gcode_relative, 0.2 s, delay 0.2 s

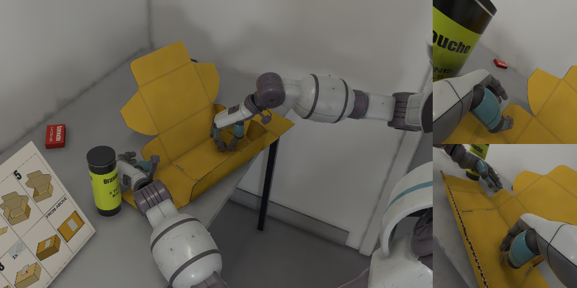R 678 -299 823, 0 0 -100, 94 34 0, 2, tips 21 46 153, 30 69 154, 6 70 154. L 857 -81 857, 22 -92 -34, -95 -28 14, 45, tips 22 -25 153, 29 -90 154, 6 -91 154. Base. Camera 204 752 1810, 33 -69 -65, -88 -47 4

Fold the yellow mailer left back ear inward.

T1 G91 G1 X0.0 Y0.0 Z0.0 A0.0 B0.0 C0.0 S2.9
T2 G91 G1 X-1.3 Y-4.0 Z-0.1 A0.0 B0.0 C0.0 S45.2
